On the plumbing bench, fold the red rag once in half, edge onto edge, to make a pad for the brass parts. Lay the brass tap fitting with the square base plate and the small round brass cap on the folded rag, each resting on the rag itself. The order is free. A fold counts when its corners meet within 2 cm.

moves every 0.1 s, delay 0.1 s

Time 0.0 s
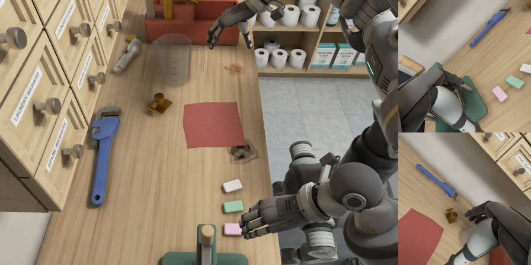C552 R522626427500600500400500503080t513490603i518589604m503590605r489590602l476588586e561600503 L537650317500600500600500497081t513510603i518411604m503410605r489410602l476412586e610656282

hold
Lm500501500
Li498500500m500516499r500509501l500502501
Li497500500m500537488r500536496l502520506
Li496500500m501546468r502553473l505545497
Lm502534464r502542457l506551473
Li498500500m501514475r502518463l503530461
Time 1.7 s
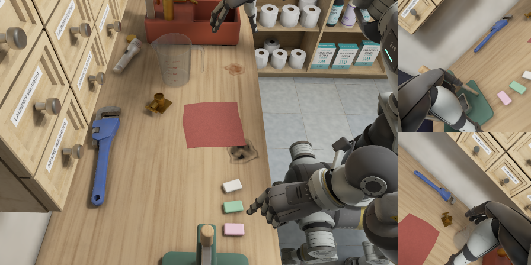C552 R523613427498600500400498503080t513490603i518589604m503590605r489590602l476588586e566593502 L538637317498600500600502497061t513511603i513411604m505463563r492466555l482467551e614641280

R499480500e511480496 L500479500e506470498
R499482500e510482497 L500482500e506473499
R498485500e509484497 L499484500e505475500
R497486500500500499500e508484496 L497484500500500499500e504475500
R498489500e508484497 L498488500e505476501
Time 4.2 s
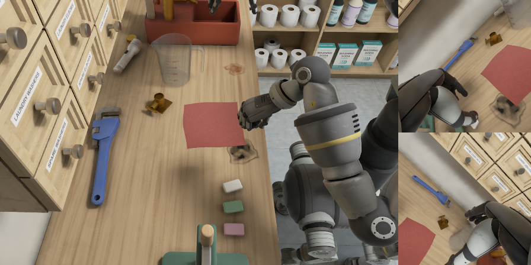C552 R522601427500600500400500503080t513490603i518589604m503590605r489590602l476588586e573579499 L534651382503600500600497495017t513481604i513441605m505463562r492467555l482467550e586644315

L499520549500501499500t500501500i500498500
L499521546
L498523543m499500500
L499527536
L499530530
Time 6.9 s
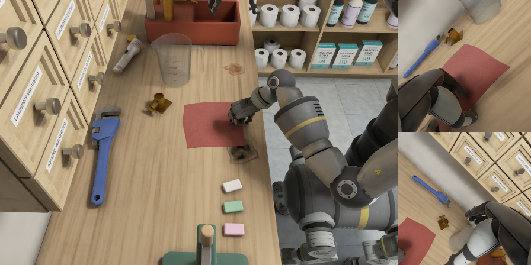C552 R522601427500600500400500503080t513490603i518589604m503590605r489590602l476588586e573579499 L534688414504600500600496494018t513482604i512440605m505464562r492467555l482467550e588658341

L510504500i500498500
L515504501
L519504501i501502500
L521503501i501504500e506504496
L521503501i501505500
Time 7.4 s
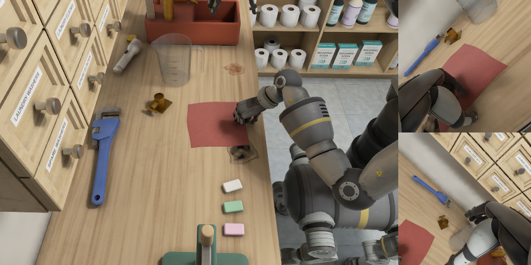C552 R522601427500600500400500503080t513490603i518589604m503590605r489590602l476588586e573579499 L539688414504600500600496494020t513482604i512436605m505464562r492467555l482467550e590660340

L521503501500500499500
L520503501500500500500i500505500
L518504501500500504500i500505500
L514504501500500508500
L511506500500500512500
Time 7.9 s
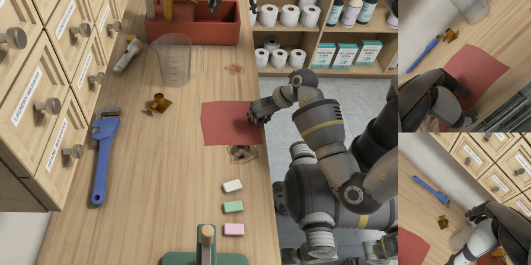C552 R522601427500600500400500503080t513490603i518589604m503590605r489590602l476588586e573579499 L549688415501600500600499494019t513482604i512439606m505464562r492467555l482467550e594662339

L509506500501500516500
L509507500501500517500
L508507500501500517500i501504499e511504492
L507506500501500517500e510503493
L506506500501500517500i501505499e511504494
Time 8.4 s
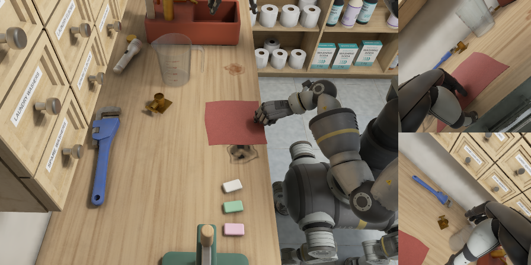C552 R522601427500600500400500503080t513490603i518589604m503590605r489590602l476588586e573579499 L552690415472596502596528495019t513482604i512439606m505464562r492467555l482467550e600665335

L507506500501500518500e511504496
L507506500501500518500
L505506500501500518500
L505506500501500518500i500504499
L505506500501500518500
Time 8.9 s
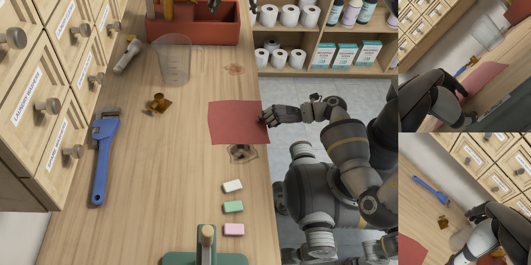C552 R522601427500600500400500503080t513490603i518589604m503590605r489590602l476588586e573579499 L554692415442582504581558496018t513482604i513440605m505464562r492467555l482467550e606667333

L505506501501500517500
L505506501501500517500i500503500e503503505
L504506500501500517500e501502506
L503505500501500515500
L502504500500500511500
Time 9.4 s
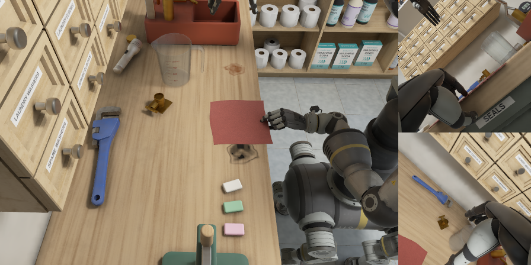C552 R522601427500600500400500503080t513490603i518589604m503590605r489590602l476588586e573579499 L556693416421561505561579497019t513482604i513439605m505464562r492467555l482467550e609669335

L501502500500500506500i500505499
Li500506499
hold
L501501500
Lt500499500i501503499
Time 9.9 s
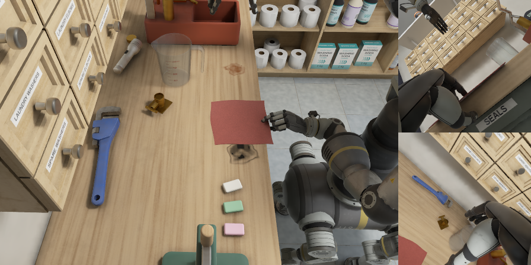C552 R522601427500600500400500503080t513490603i518589604m503590605r489590602l476588586e573579499 L556694416413550505550587497019t513482604i512439605m505464562r492467555l482467550e609670336

L500500500t500496501i501501500
L499499500t500496500i500501500
L499498500t500496500i499500500
L499497500t500495500i500499500
L500497500i500499500
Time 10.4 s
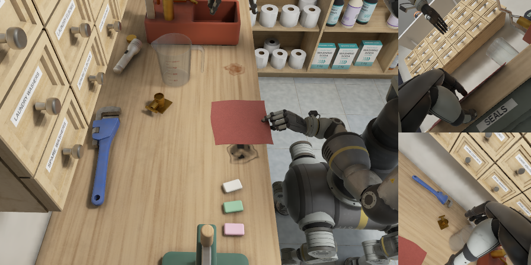C552 R522601427500600500400500503080t513490603i518589604m503590605r489590602l476588586e573579499 L556693416414550505550587497014t513478604i512438605m505464562r492467555l482467550e609670336

L500497500t499496500
L500497500t500496500
L500497500t500496500
L500497500t500496500
L500497500t500496500
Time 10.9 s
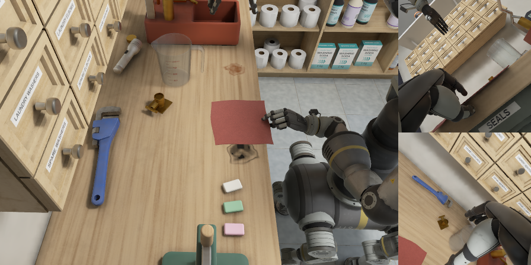C552 R522601427500600500400500503080t513490603i518589604m503590605r489590602l476588586e573579499 L556692416414550505550587497008t513471605i513438605m505464562r492467555l482467550e609669336

L499497501t500496500
L499497501t500496500
L500497500t500496500
L500497500t500495500
L500498500t500495500
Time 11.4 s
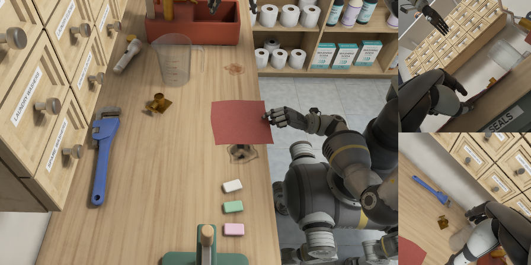C552 R522601427500600500400500503080t513490603i518589604m503590605r489590602l476588586e573579499 L556690416414550505550587497003t513466605i513438605m505464562r492467555l482467550e609669335

L500498500t500495500
Lt500496498i500505499
Lt501488496i501513498m500500498r500499498l500500499
Lt500499500i500502500m501500500r500499500l500500501
Li500501501m500500501r500500501l500500501
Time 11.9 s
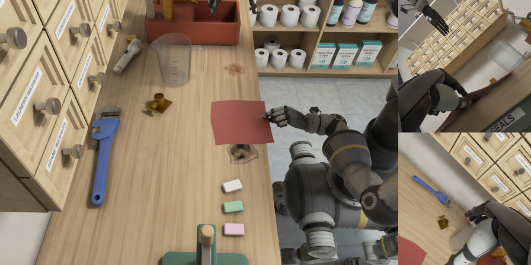C552 R522601427500600500400500503080t513490603i518589604m503590605r489590602l476588586e573579499 L556689416414550505550587497000t513456603i513444604m505463561r492466554l482467549e609669335

Li500502501
Li500504500
Li500506500
L499496500500500496500i500506500
L498491500501500491500i500506500
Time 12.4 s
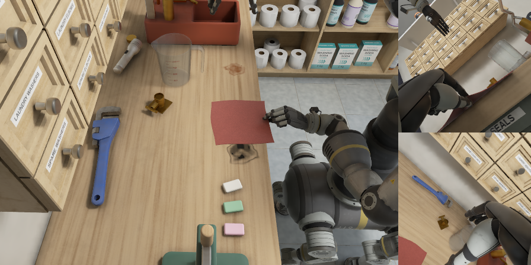C552 R522601427500600500400500503080t513490603i518589604m503590605r489590602l476588586e573579499 L556689416414550505550587497000t513460605i513447606m505463562r492466556l482467550e609669335

L495486500502500486500i501507500e494496495
L491484500502499483500i501507499
L487483500501499481500t500497499i501508499
L484484500501500481500i501508498
L481485499502499481500i501509498
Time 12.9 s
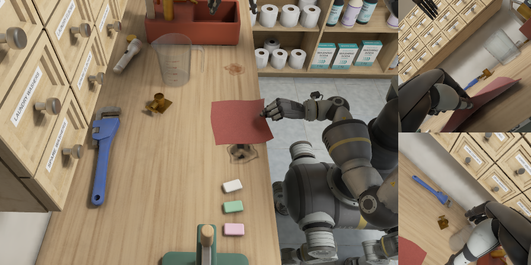C552 R522601427500600500400500503080t513490603i518589604m503590605r489590602l476588586e573579499 L552682416432573506573568500000t513464606i513452607m505463563r492466556l482467550e606667333

L478487499502499481500t500489497i501510497m500500499r500500499l500500499e482492505
L476490500502499482500t501480493i503518493m500500497r500500498l500500498e479491506
L474493500501499482500t503472488i505525488r500500497e480491507
L474496499501499481500t503472487i505526487m500500497l501500498e481491509
L473498499501500481500r500500498l501499498e480489509
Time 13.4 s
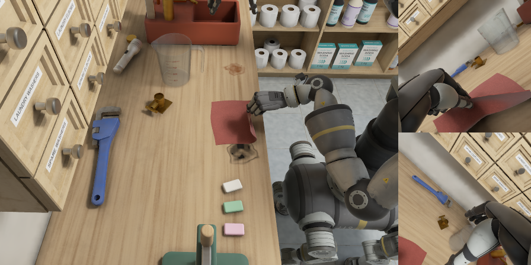C552 R522601427500600500400500503080t513490603i518589604m503590605r489590602l476588586e573579499 L540677416461592507592539503000t513462605i514454606m505463560r492466553l482467549e597663336

L474500500501500481500t503474488m501500497r500500498
L475503499500500481500r500500498l500500498
L477506500500500481500m500500497r500500498l500500498
L479508499501500481500r500500498
L482510500501500481500r500500498l500500498
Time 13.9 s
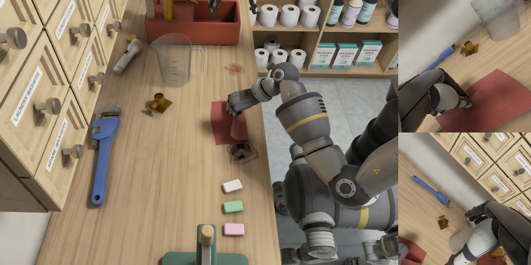C552 R522601427500600500400500503080t513490603i518589604m503590605r489590602l476588586e573579499 L529679415492599508600508504000t512461605i513454606m505463557r492466551l482466546e587658342

L485511500501500481500m500500498r500499498
L489511500500500483500m500500498l500499498
L493510499500500486500m500500498r500499499
L497508499500500491500m500500498r500499499
L499503500m500500498
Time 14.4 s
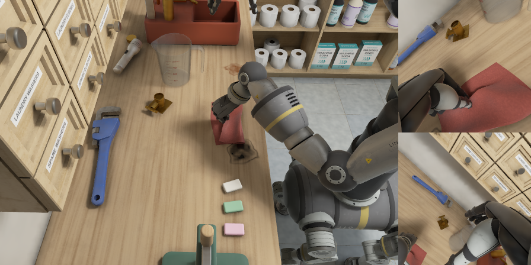C552 R522601427500600500400500503080t513490603i518589604m503590605r489590602l476588586e573579499 L523685415526596509596474503000t512461605i513454606m505462555r492465548l482465543e581654349

L499500500500500499500r499499499
hold
L500500500
hold
L499499500500499500500
L497497500500496500500
